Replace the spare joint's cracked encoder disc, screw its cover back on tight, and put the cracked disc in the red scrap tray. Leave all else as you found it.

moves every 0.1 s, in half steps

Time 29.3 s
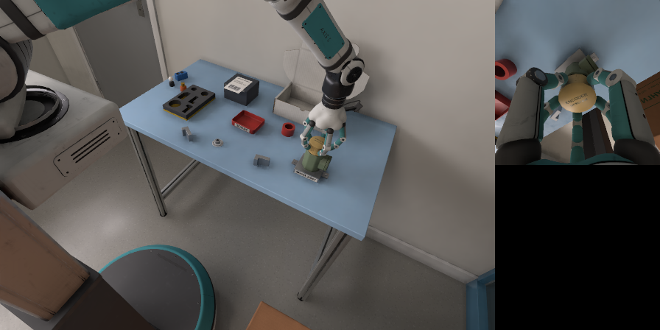C548 R564637399500600500451500413057t500462647i536489647m521530647r479528647l466488647e488512368

R498496499500402500500t500508498i490503497m494491497r505494497l510504497
R498498499500402500500t500513496i483505494m490485494r509488494l517506494
R498498499500402500500t500514495i480506492m488483492r511485492l519507492
R498496499500400500500m489483492
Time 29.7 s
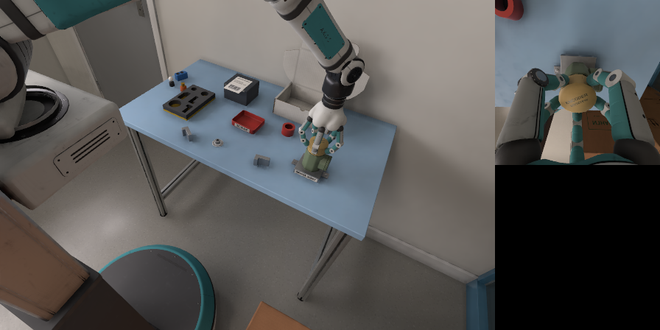C548 R564637399500600500524500403054t500465646i534490646m520529647r480527646l467489647e488513368

R497496501500400500500
R496496500500402500500
R496496500500402500500
R496496500500400500500
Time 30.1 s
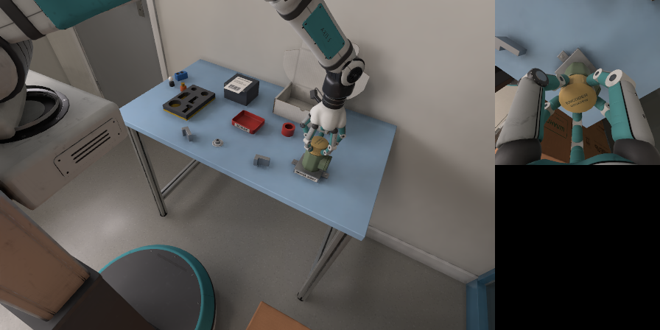C548 R564637399500600500584500446054t500465646i534490646m520529647r480527646l467490646e488512368

R496496500500400500500
R496496500500400500500
R496496500500402500500
R496496500498402499500
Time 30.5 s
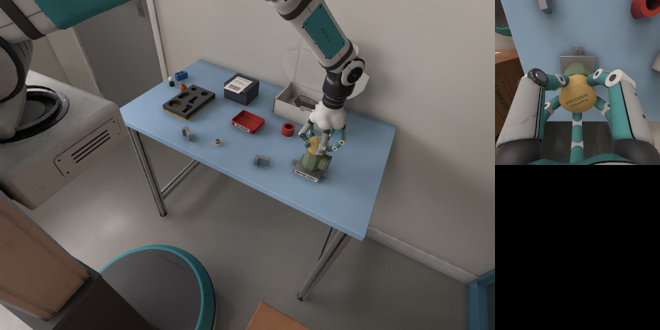C548 R564637399500600500598500520054t500465646i534490646m520529647r479527646l467490646e488512368

R496496500498400499500
R496496500499400502500
R496496498499402502500
R495496497500402500500
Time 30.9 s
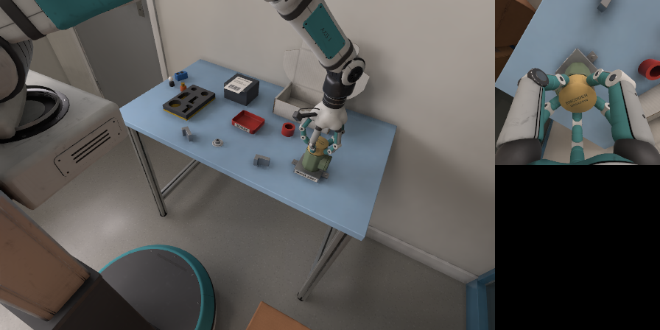C548 R565637399500600500557500582054t500465646i534490646m519529647r479527646l467490647e489513368

R494496499500400500500
R494496499500400500500
R495496497500402500500
R495496497500402500500i482506493m490482492r512486493
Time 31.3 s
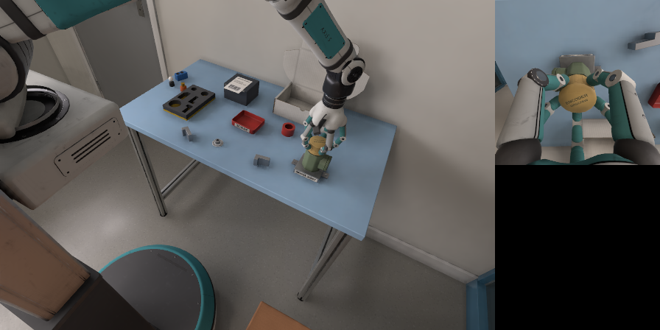C548 R564636399500600500485500599054t500465646i534490646m519529647r479527646l467489647e488512368

R495496497498400499500
R495496497498400499500
R496494498500402500500
R496492498500402500500
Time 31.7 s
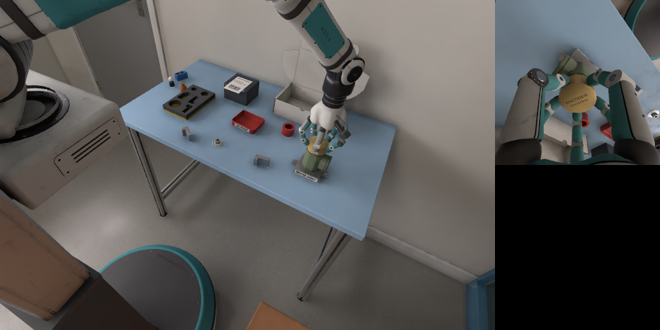C548 R564636399500600500421500561054t500465646i534490646m519529647r479527646l467489647e488512368

R496492498500400500500
R496492498500400500500
R496492498500412500500
R496492498500428500500
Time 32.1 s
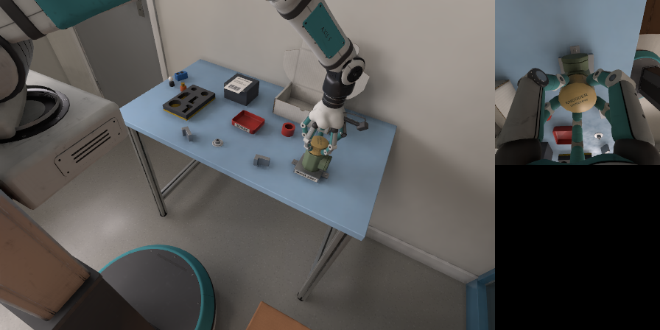C548 R564636399500600500400500495054t500465646i534490646m520529647r480527646l467489647e488512368

R496492498500454500500
R497492496500480500500r512487494l518508492
hold
hold
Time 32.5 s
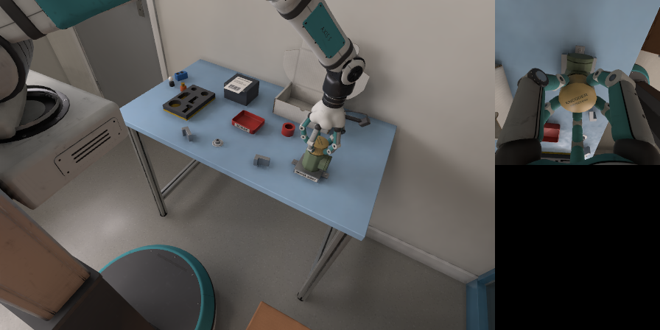C548 R564636399500600500402500480054t500465646i534489646m520529647r480527646l467490647e488512368

Rt500508497i488505496m493488495r508491496l512505495
R496494498501500498500t500502499i497501499m498497499r502498499l503501499
R496496498t500499500i501500500m500501500r499500500l499500500
R496498498500504500500r500501500
R498498499500508500500m500501500r500501500
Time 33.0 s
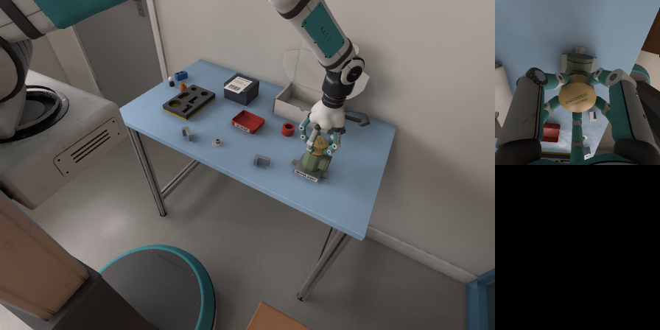C548 R564636399500600500402500481057t500463647i536489647m520530647r479528647l465489647e488512368

R498498499500514500500t500499500i501500500m501501500r500501500l499500500
R496498498500538500500t500497500i503499500m502503500r498503500l497499500
R496498498500566500500t500494500i505498500m504504500r496505500l494497500
R498498499500586500500t500496500i503499500r497504500l496498500
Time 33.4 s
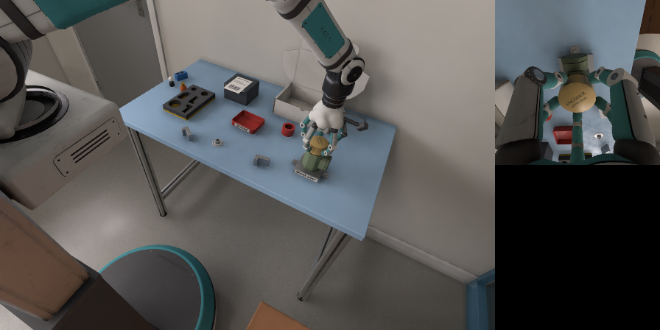C548 R564636399500600500400500510064t500459647i539488647m523533647r477532647l462488647e488512368

R498498499500596500500t500499500
R498498499500600500500
R498496499500602500500
R496496498500602500500
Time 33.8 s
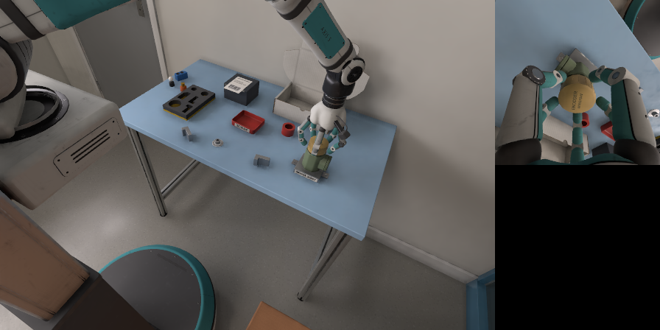C548 R564636399500600500435500576068t500458647i540487647m525535647r475534647l460487647e488512368

R496498498500600500500
R498498499500600500500
R498498499500600500500
R498496499500600500500
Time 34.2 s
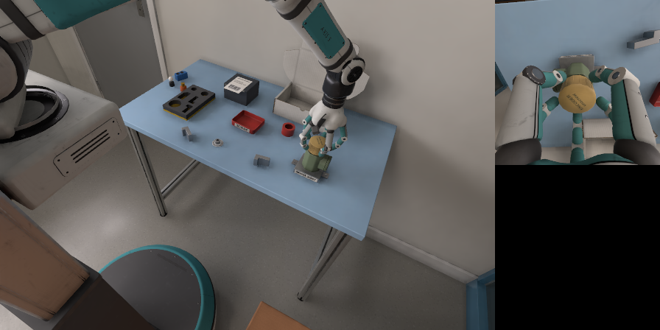C548 R564636399500600500506500600068t500458647i540487647m525535647r475534647l460487647e488512368

R498496499500602500500
R498498499500602500500
R496498498500600500500
R496498498500600500500
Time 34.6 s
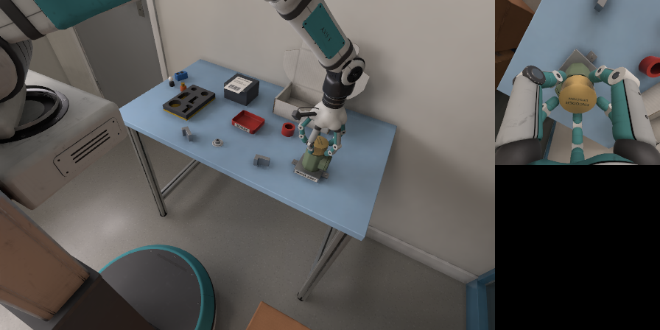C548 R564636399500600500575500566068t500458647i540487647m525535647r475534647l460487647e488512368

R497496501501600498500
R497498501501602498500
R498498499500602500500
R496498498500600500500
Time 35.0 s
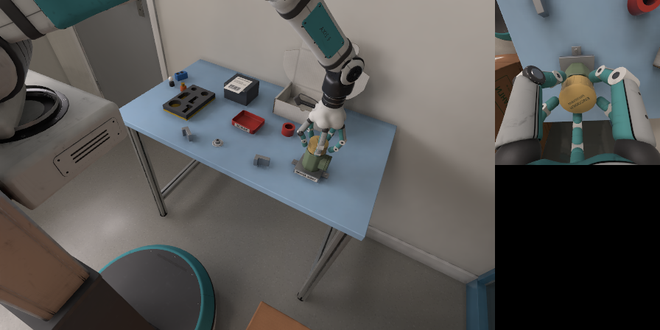C548 R564636399500600500600500494068t500458647i540487647m525535647r475534647l460487647e488512368

R498496499500600500500
R498496499500600500500
R496498498501600498500
R496498498501602498500
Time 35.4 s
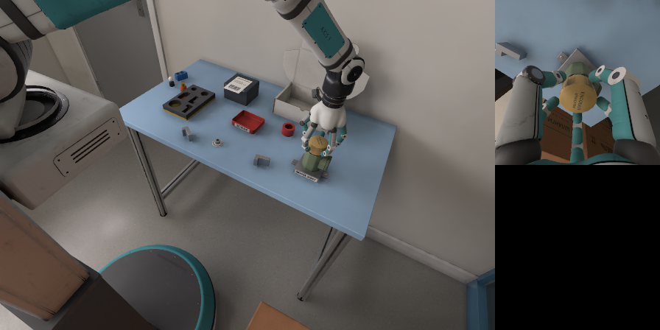C548 R564636399500600500568500426068t500458647i540487647m525535647r475534647l460487647e488512368

R498496499500602500500
R498498499500600500500
R498498499501600498500
R498498499501600498500
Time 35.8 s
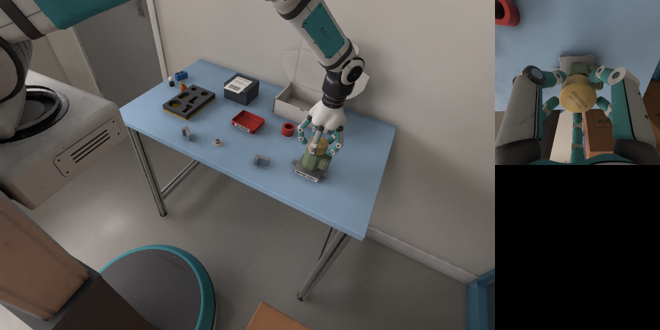C548 R564636399500600500496500400068t500458647i540487647m525535647r475534647l460487647e488512368

R498496499500600500500
R496498498500600500500
R496498498500590500500
R498496499500574500500
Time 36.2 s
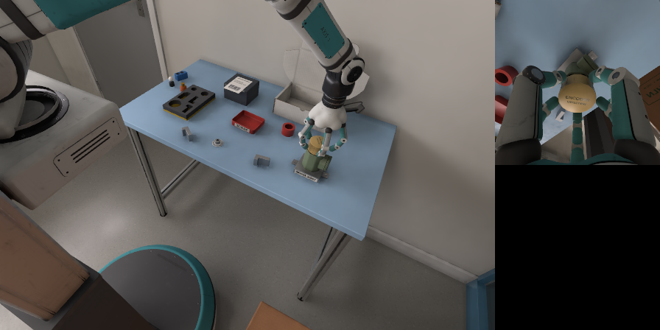C548 R564636399500600500430500429068t500458647i540487647m525535647r475534647l460487647e488512368

R498496499501548498500
hold
R496498500500502500500
hold
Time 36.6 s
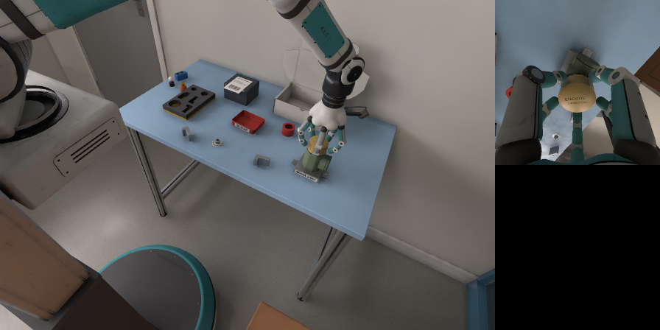C548 R564636399500600500416500445068t500458647i540487647m525535647r475534647l460487647e488512368

R498498499t500501500i499500500m499498500r501499500l502501500
Rt500504500i496501500m497496500r503496500l505502500
R498498499500498500500t500505500i495501500m497495500l506502500
R498498499500494500500t500505500i495502500m497495500r503496500l506502500
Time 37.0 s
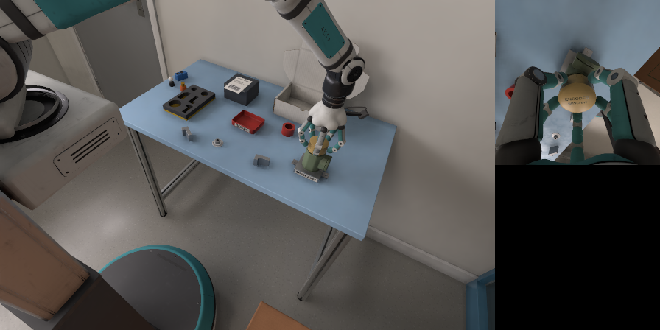C548 R564636399500600500417500445061t500462647i537488647m523531647r477531647l464489647e488512368

R498498499500488500500t500505500i495502500m497495500r503496500l506502500
R496496498500472500500t500500499i495502500m496495500r503496500l501500500
R496496498500450500500t500502499i497501499m497497498r502497499l505501498
R496498498500428500500t500508497i490503496m494491495r506492496l512504495
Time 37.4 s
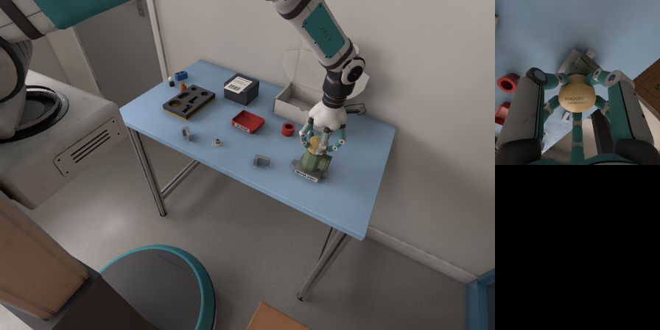C548 R564636399500600500431500427057t500463646i535489647m521529648r479528647l466488648e488512368

R498498499500410500500t500513496i483505493m490486493r510487493l518507492
R498496499500402500500t500514495i481506492m489484492r512486492l520508491
R496496498500402500500i481505492m489484492
R496496498500402500500r511486493l519507492
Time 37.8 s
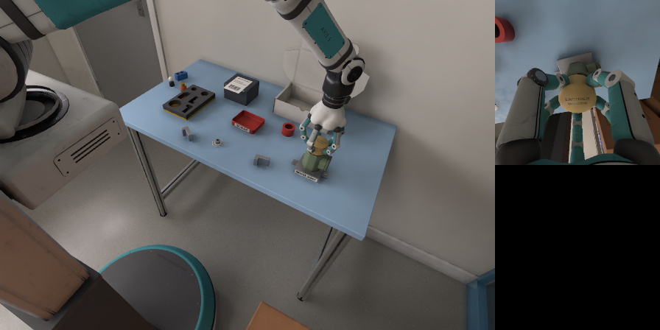C548 R564636399500600500496500400054t500465646i534489647m521528646r480528646l467489646e488512368

R498496499500400500500
R497496501500400500500
R496496500500402500500
R496496500500402500500
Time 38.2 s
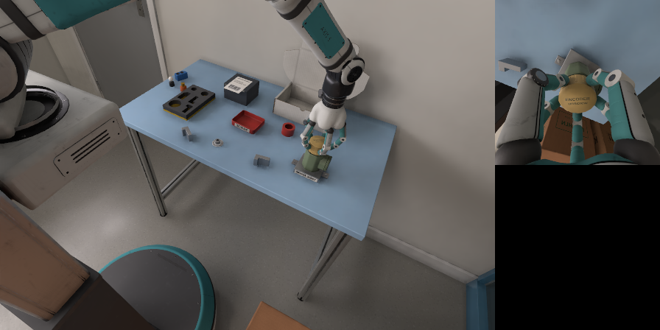C548 R564636399500600500566500425054t500465646i534489646m521528646r480528646l467489646e488512368

R496496500500400500500
R496496498500400500500
R496496498500402500500
R496496500500402500500
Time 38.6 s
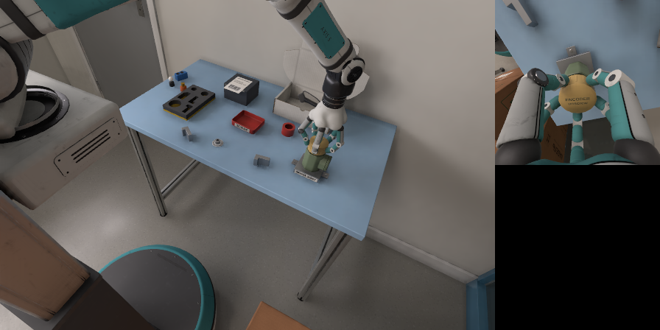C548 R564636399501600500600500491054t500465646i534489646m521529646r480528646l467489646e488512368

R496496500499400502500
R496496500497400501500
R496496500500402500500
R496496498500402500500
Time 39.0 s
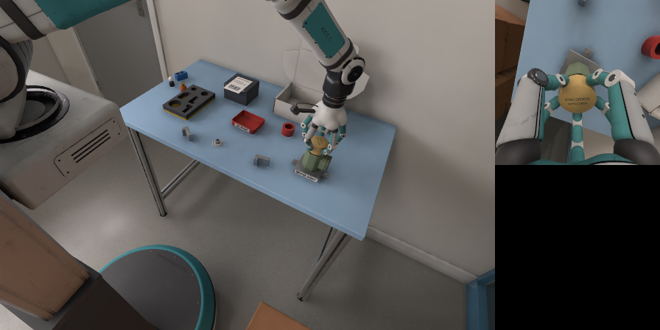C548 R564636399500600500578500563054t500465646i534489646m520529646r479528646l467489647e488512368

R495496497500400500500
R495496497500400500500
R496496498500402500500
R496496498500402500500m490483492
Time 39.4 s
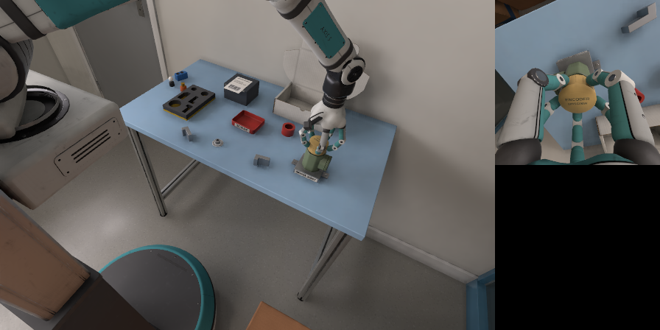C548 R564636399500600500513500599054t500465646i534489646m520529646r479528646l467489647e488512368

R495496497500400500500
R496496498498400499500
R496494498498402499500
R496494498500402500500
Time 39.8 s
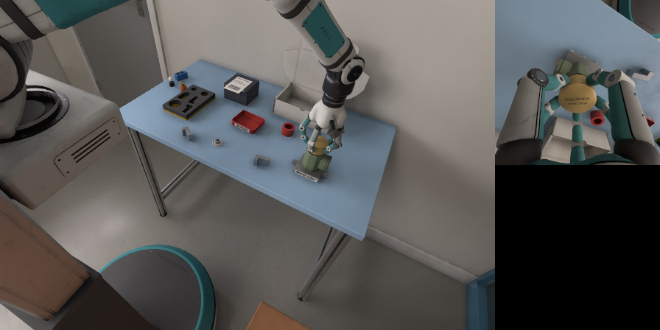C548 R564636399500600500441500581054t500465646i534489646m521528646r479528646l467489647e488512368

R496492498500400500500
R496492498500400500500
R496490498500402500500
R496490498500412500500
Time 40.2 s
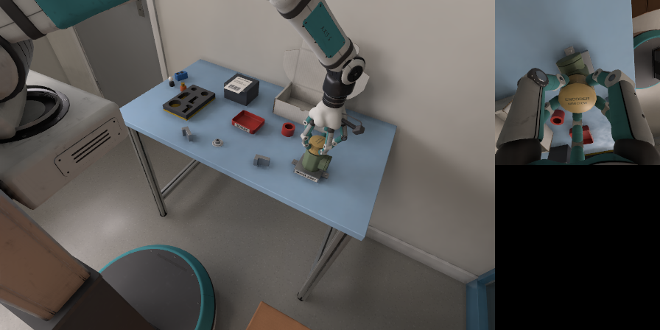C548 R564636399500600500402500518054t500465646i534489646m521528646r479528646l467489647e488512368

R496490498500426500500
R496490498500452500500
hold
hold
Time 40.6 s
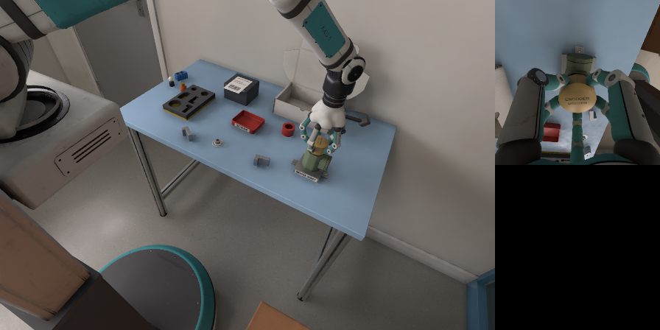C548 R564636399500600500402500480054t500465646i534489646m521528646r480528646l467489647e488512368

R496492498501500498500t500512496i483505493m490485493r510487494l517507493
R496494498501498498500t500505499i492502498m496493498r505494498l508503498
R496496498500500500500t500500499i500500501m500500501r500500501l500500501
R498496499500504500500t500500499i501500500m500501500r500501500l499500500
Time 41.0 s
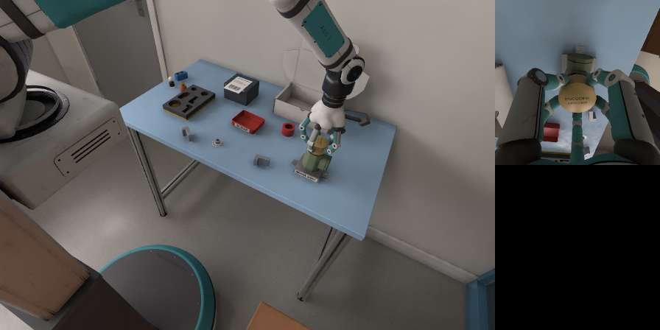C548 R564636399500600500402500479056t500463647i535488647m521529647r479528647l466488647e488512368

R498498499500506500500t500500499m500501499r500501499
R498498499500514500500t500499500i500500499m500501499r500501499l500500499
R496498498500540500500t500498500i501500499m501501499r499501499l499499499
R496498498500566500500t500495500i505499499m503504500r496504500l495498499
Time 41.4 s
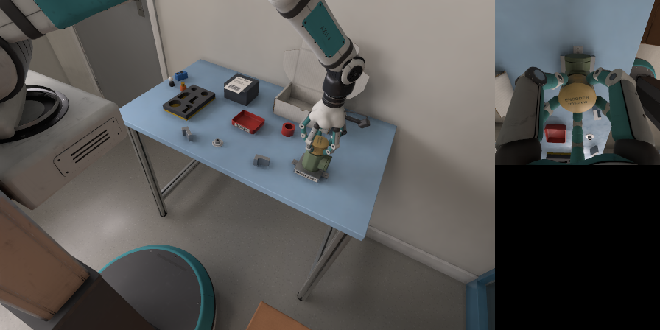C548 R564636399500600500400500495059t500462646i536488647m522530646r479530646l465489647e488512368

R498498499500580500500i505499500r497504500l494498499
R498498499500586500500i503499500
R498498499500588500500l498500500
R498496499500588500500
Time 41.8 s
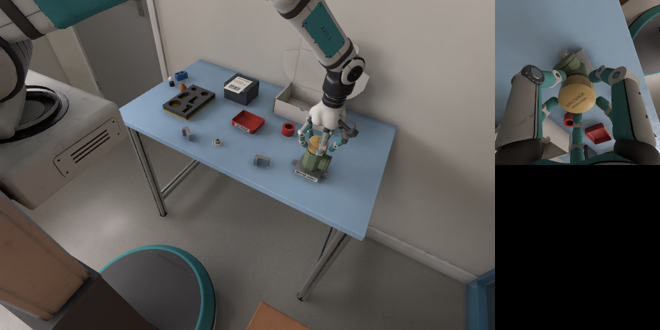C548 R564636399500600500417500556068t500458646i540487646m525533646r476533646l459487646e488512368

R498496499500588500500
R496498498500588500500l501500500
R496498498500588500500
R498496499500588500500
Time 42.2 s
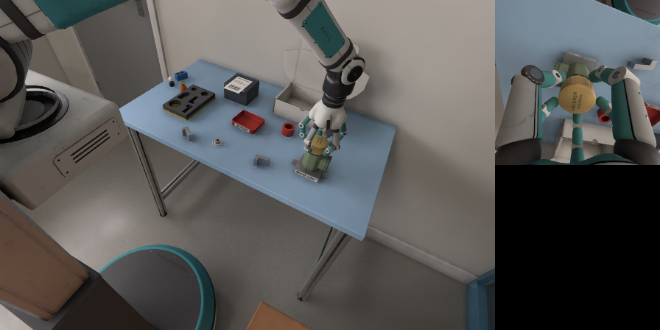C548 R564636399500600500471500596068t500457646i540487646m525534646r476534646l460487646e488512368

R498496499500588500500
R497498501500586500500
R497498501500578500500
R496498498500564500500
